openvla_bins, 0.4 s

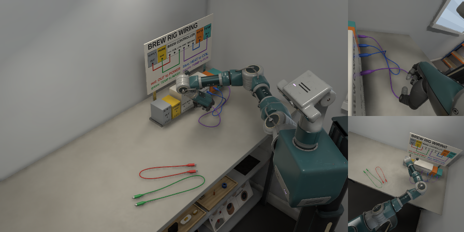R 151 -42 1806, 1 61 79, 100 0 -2, 11, tips 17 29 106, 17 65 108, 6 44 74, -10 40 66, -22 39 60. Base. Camera 1161, -1 -79 -62

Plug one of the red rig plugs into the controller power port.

121 141 111 129 148 144 29 128 128 128 128 128 128 128 128 128 128 128 128 128 128 128 128 128 128
